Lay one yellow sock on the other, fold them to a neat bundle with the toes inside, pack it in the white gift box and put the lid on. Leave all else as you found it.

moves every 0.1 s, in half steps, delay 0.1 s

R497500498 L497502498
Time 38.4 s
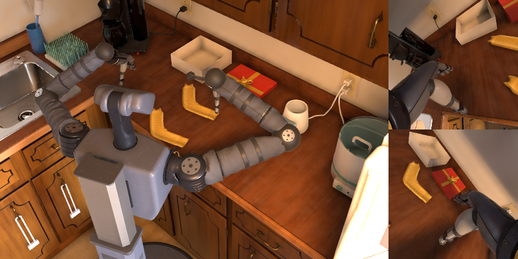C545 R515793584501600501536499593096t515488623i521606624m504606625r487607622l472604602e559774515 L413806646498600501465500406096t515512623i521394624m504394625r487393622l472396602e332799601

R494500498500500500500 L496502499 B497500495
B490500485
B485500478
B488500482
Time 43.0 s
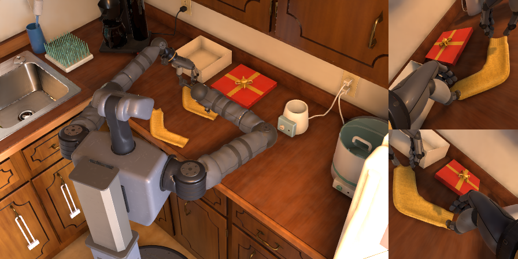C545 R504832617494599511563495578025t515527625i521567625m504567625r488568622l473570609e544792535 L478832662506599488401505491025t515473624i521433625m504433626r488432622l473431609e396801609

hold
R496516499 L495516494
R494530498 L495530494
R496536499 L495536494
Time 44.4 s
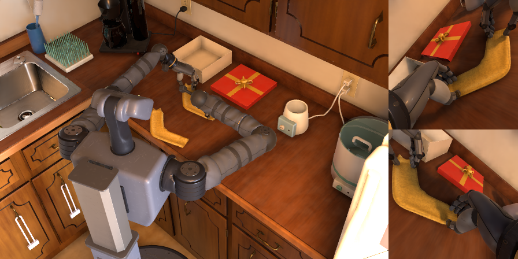C545 R503839617494599512563494578023t515528624i521566625m504566625r488566622l472569609e544796535 L478839662506599489401505491024t515473624i521434625m504434626r488433622l472432609e396805608

Rt500504500i500495500m500495500r500494500l500495500 Lt500496500i500505500m500505500r500505500l500505500
Rt500504500i500495500m500495500r500494500l500495500 Lt500496500i500505500m500505500r500505500l500505500
Rt500504500i500495500m500495500r500494500l500495500 Li500505500m500505500r500505500l500505500
Rt499504500i500495500m500496500r500494500l500495500 Lt500496500i500506500m500505500r500505500l500505500
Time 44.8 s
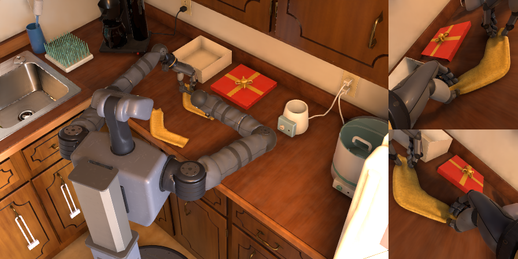C545 R504839617494599512563494578011t516533624i521559625m504559625r488558622l472562609e544796535 L478840662506599489401505491012t515468624i521441626m504441625r488440622l472439609e396805608

Rt499504500i500495500m500496500r500494500l500495500 Lt500496500i500506500m500504500r500505500l500505500
Rt499504500i500495500m500496501r500494500l500495500 Lt500496500i500506499m500504500r500505500l500505500
Rt500504500i500494500m500496501r500494500l500495500 Lt500496500i500506499m500504500r500506500l500506500
Rt500505500i500494499m500496501l500495500 Lt500495500i500505499m500504501r500506500l500506500
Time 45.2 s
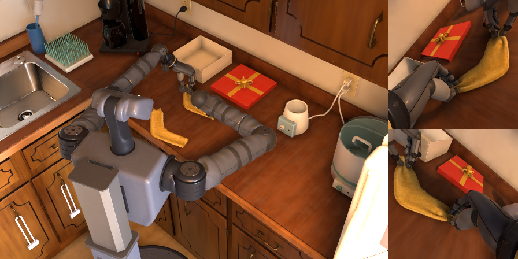C545 R504839617494599512563494578001t515537624i521554626m504553625r487551622l472555609e544796535 L478840662506599489401505491002t515464624i521448626m504447625r488447622l472445609e396805608

Rt500506499i500494498m500495500l501495500 Lt500494500i500505499m500504501
Rt500504499i500497499m500499500 Lt500497499i500502499m499500500
Rt500510497i499494498m500498499 Lt500490497i499506498m500502499
Rt501516495i499491497m500497498 Lt501483495i499509497m500504498
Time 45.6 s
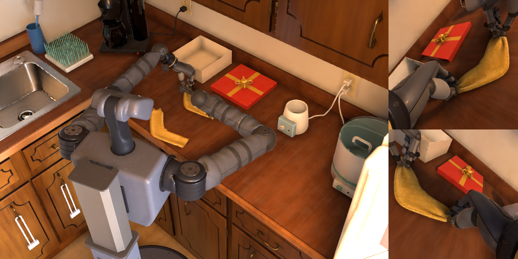C545 R504839617495599512563494578000t516537625i522551626m504549625r487547622l473549609e544796535 L478839662506599489401505491000t515464626i521450626m504450626r488452622l472451609e396805608

Rt501518493i499489496 Lt501480493i499510496m501505498r500501500
R497508501 L493508495
R497494501m500496499 L493494495
R496472502 L493472495
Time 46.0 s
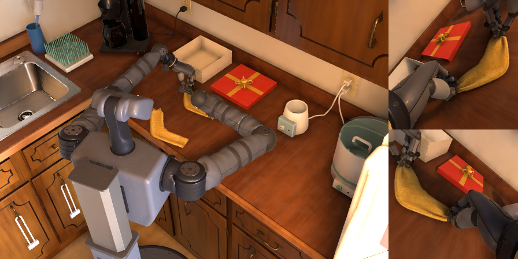C545 R504839617494599512562494578000t516538625i522550626m504549625r487547622l473549609e544796535 L478839662506599489401505491000t516463625i522449626m504450625r488453622l472451609e396805608

R494442498 L493442493
R490420493t501518494m501497498 L490420486t501482494
R480416484 L480416476e520448502
R472422473500500500500 L471422468e498460503
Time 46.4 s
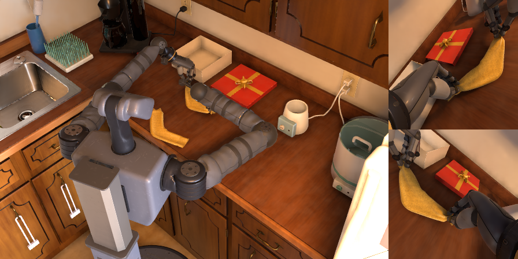C545 R503828616494599512563495578000t516538625i523550626m504548625r487547622l473549609e544790536 L478828662506599488401504491000t516463625i522449626m504451625r488453622l472451609e396800609

R467442470 L465444466e493478503
R467464470i497489496m500496498 L467466467
R479484481 L479486478
hold
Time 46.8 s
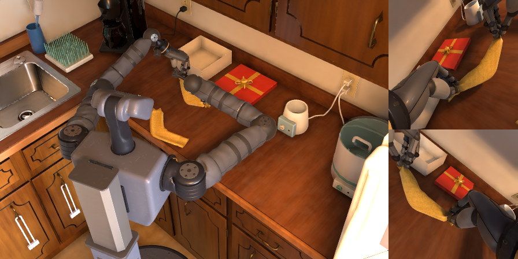C545 R498815610494599512563494578000t516539625i522551626m504549625r487547622l473549609e543783537 L472815655506599489401505491000t516462625i522449626m504451625r488453622l472451609e385798611

hold
hold
hold
hold
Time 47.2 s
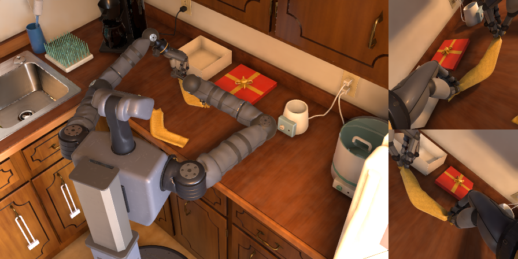C545 R497814610494599512563495578000t515539625i520551626m504549625r487547622l473549609e543783537 L471815655506599488401505491000t516462625i522449626m504451625r488453622l472451609e385799611

R478502480 L479502478
R460504460500498500500 L459504457501498498500
R442504443 L441504442
R433504432500498500500e513490482 L430504429498498499500
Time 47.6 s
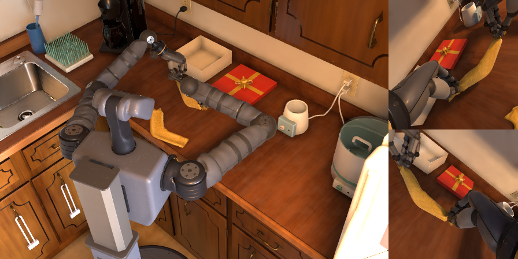C545 R494815605494599512562495578000t515539625i520551626m504549625r487547622l473549609e543782537 L468815650506599489401505490000t516462625i522449626m504451625r488453622l472451609e378802611

R428504425e511462481 L427506423498496499500
R427506423497496501500e501438481 L425506422
R427506423e496426481 L425506422497498501500
R426506424497498501500e490434486 L423506422497498501500
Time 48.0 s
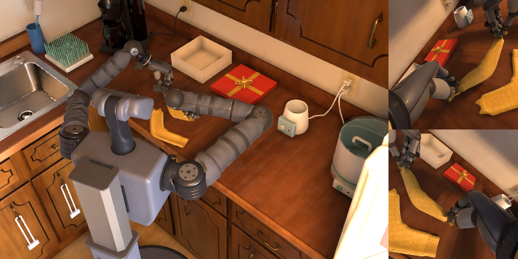C545 R480816589494599512561494579000t515539625i520551626m504549625r487547622l473549609e539773540 L453815634507599490401505488000t516462625i522449626m504451625r488453622l472451609e359809607

R426506424498496499500e482440490 L423508422
R431512428e478444492 L428514425498498499500
R455542449e492476494 L450542446
R483572476e522520496 L476570471497498501500
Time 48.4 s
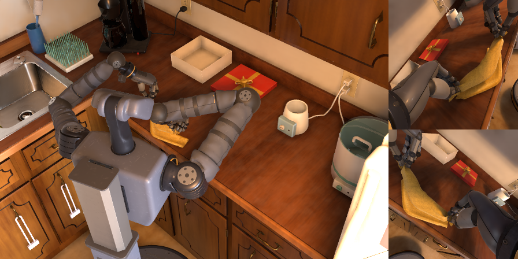C545 R465817573494599512559494581000t515539625i520551626m504549625r487547622l473549609e526756544 L438817617507599490401505486000t516462625i522449626m504451625r488453622l472451609e340812600

R517576504 L512578504
R542566524 L539570525
R546548525499500502500 L546552525
R537530516 L539532517
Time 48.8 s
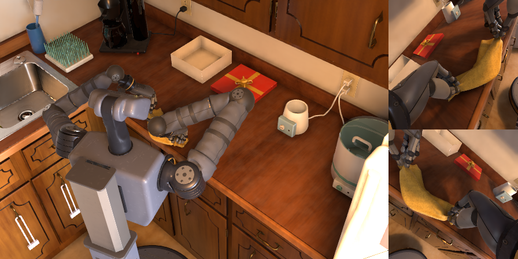C545 R466832572494599511559494581000t515539625i520551626m504549625r487547622l473549609e527762546 L438831616507599489401505485000t516462625i522449626m504451625r488453622l472451609e339818597

R517514507 L518514510
R496502502
hold
hold
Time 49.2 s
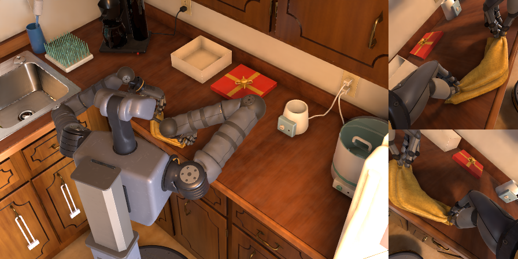C545 R473836575493599511559495581000t515539625i520551626m504549625r487547622l473549609e531765544 L445836619505599489401504486000t516462625i522449626m504451625r488453622l472451609e343820598

hold
hold
R503504499 L503504499
R502502501 L500504500
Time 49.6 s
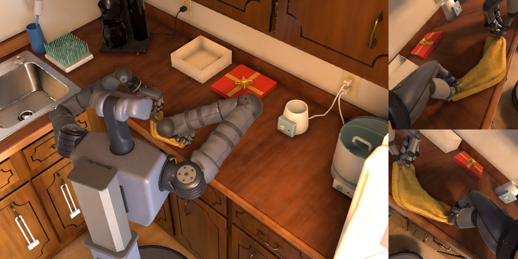C545 R472835575494599511559495581000t515539625i520551626m504549625r487547622l473549609e531765544 L444835618506599489401505485000t516462625i522449626m504451625r488453622l472451609e342820598

L496504499
R493500500
L496502499
hold
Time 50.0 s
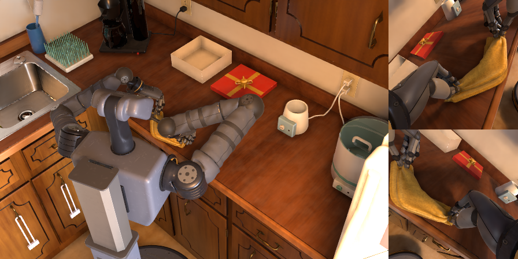C545 R472835575494599511559495581000t515539625i520551626m504549625r487547622l473549609e532765543 L444836618506599489401505486000t516462625i522449626m504451625r488453622l472451609e343820598

Lm500504498r500499500
Rt501510496i500495498m501501499r500505500l498505501 Lt500489496i498505498m500499499r499495500l499495500
Rt501498499i501507500m500511501r500512500l498514501 Lt500501498i499491501m500489500r500488500l499487501
Rt500489499i500513500m500517501r500516501l499521501 Lt499510499i499486500m500483501r500483501l500482500
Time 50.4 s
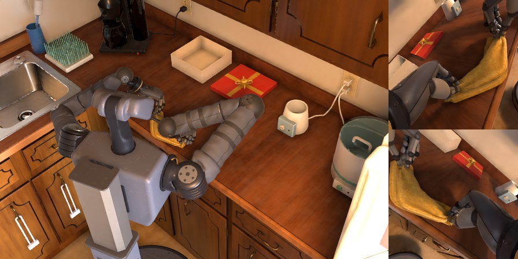C545 R473836575493599511559495581000t515539625i521552626m504549625r487548622l472550610e532765543 L445836618506599489401504486000t516462625i522448626m504450625r487452622l472450609e343820598

R496502499t500486500i500515499m500516500r500517501l501515500 Lt500513500i500485500m500485500r501489500
Rt500489500m500508499r500508499l501507499 Lt500510501i500491499m500492500r500492499l501493499
Rt500496501i500504500m500503500r500504499l501501499 Lt500504500i500497499r500495499l501497500
Ll501498500
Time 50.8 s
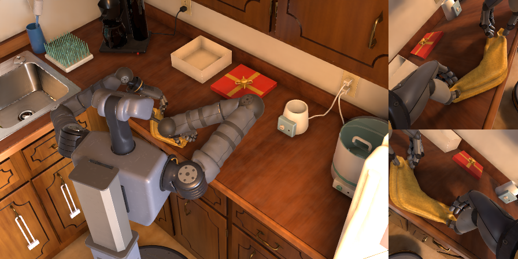C545 R473836575493599511559495581024t515527624i521567625m504567625r487566622l472569610e532765543 L445836618506599489401504486024t515473624i521433626m504433625r488436622l472433609e343820598

R496498499 L496500499
R497482498 L494484501
R501462496500498500500m500499500 L493466503
R516442494501496498500 L494454505501508498500
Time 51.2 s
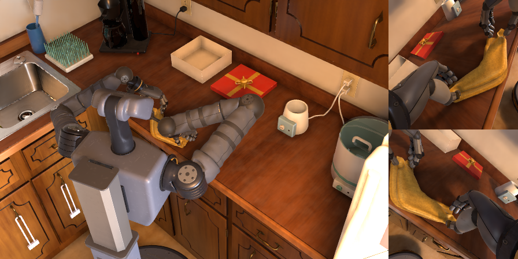C545 R473834575493599511559495581026t515527625i521567626m504567626r487567622l472569610e532764543 L445834619506599489401504486025t515473624i521433625m504433625r487433621l473431609e343820598

R537430492502492497500 L493454510501520498500
R563436490501484496500 L494466513502536497500
R584450490500478493500 L494482513505548496500
R596456491503476492500 L494494513505552496500
